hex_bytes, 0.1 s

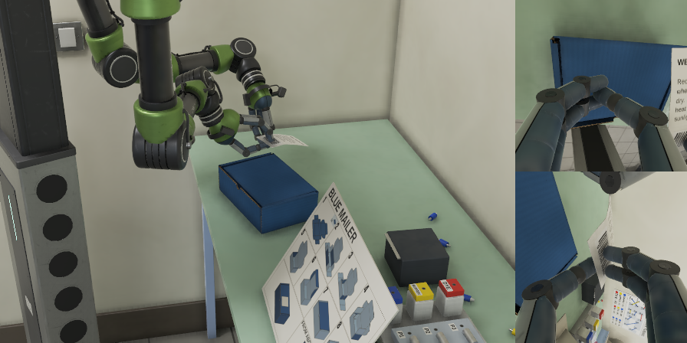R 23 845 1685, 89 43 16, 39 -90 21, 4, tips 0 -10 142, 12 11 144, -12 11 144. L 22 894 1789, 16 96 -25, 44 -29 -85, 0, tips 0 0 142, 12 -1 145, -12 -2 144. Base. Camera 1043, 0 48 87, 100 0 0

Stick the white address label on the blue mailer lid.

800800800800800800FFF800800800800800800800800800800800800800800800FF8800800800800800800800800800800800800
